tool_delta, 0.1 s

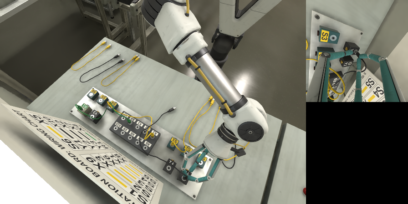R 122 600 16, -42 78 -47, -51 -63 -59, 22, tips 0 -22 200, 4 13 199, -9 13 200. Base. Camera 688, -2 89 46, 100 2 0

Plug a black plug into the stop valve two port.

R501493505501500500486i494497498m507493498
